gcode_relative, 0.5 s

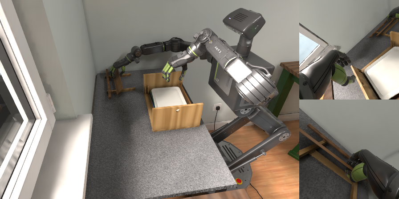R 626 -457 35, 27 3 -96, 96 9 27, 12, tips 17 42 118, 20 67 123, 4 71 123, -13 75 122, -27 78 109. L 396 60 286, 9 -1 -100, -97 22 -9, 44, tips 15 -17 124, 21 -76 125, 4 -76 125, -12 -76 122, -27 -79 109. Base. Camera 691 840 763, -18 -79 -59, -97 23 -1

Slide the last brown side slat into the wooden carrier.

T1 G91 G1 X0.7 Y-0.3 Z5.3 A0.0 B0.0 C0.0 S0.0
T1 M100 (thumb) -0.6 5.6 -0.9
T1 M100 (index) 0.1 -10.5 -1.9
T1 M100 (middle) 0.0 -10.8 -0.6
T1 M100 (ring) 0.0 -10.6 0.0
T1 M100 (little) -0.1 -11.5 0.1
T2 G91 G1 X0.0 Y0.0 Z0.0 A0.0 B0.0 C0.0 S44.0
